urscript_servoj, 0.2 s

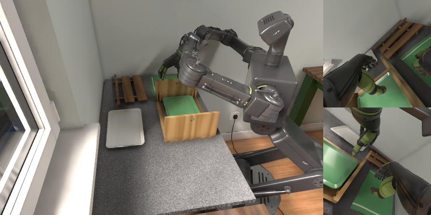R joints 96 57 -72 119 81 -74 39, 458 -162 184, 4 7 -100, 90 44 7, 32, tips 15 23 125, 21 70 125, 4 71 126, -12 71 121, -28 73 109. L joints 111 8 -89 89 76 -99 97, 493 -27 189, -3 -1 -100, -95 -32 3, 70, tips 15 -4 124, 21 -89 125, 4 -89 125, -12 -90 121, -27 -90 109. Torso joints 269. Base. Camera 228 1019 763, 23 -77 -59, -96 -28 -1
servoj([1.6822, 0.9984, -1.2650, 2.0766, 1.4185, -1.2949, 0.6808]) # right
rq_move(170) # right
set_thumb([0.015, 0.023, 0.125]) # right
set_index([0.021, 0.070, 0.125]) # right
set_middle([0.004, 0.071, 0.126]) # right
set_ring([-0.012, 0.071, 0.121]) # right
set_little([-0.028, 0.073, 0.109]) # right
servoj([1.9357, 0.1387, -1.5574, 1.5577, 1.3212, -1.7348, 1.6871]) # left
rq_move(68) # left
set_thumb([0.015, -0.004, 0.124]) # left
set_index([0.021, -0.089, 0.125]) # left
set_middle([0.004, -0.089, 0.125]) # left
set_ring([-0.012, -0.090, 0.121]) # left
set_little([-0.027, -0.090, 0.109]) # left
set_torso([0.269])
set_base([0.000, 0.000, 0.0000])

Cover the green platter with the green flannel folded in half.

servoj([1.6231, 1.0383, -1.2713, 1.9515, 1.4264, -1.2334, 0.5052]) # right
rq_move(171) # right
set_index([0.021, 0.071, 0.125]) # right
servoj([1.9488, 0.0629, -1.5391, 1.4794, 1.3211, -1.7351, 1.6545]) # left
set_little([-0.028, -0.090, 0.109]) # left
set_base([0.000, 0.000, 0.0002])
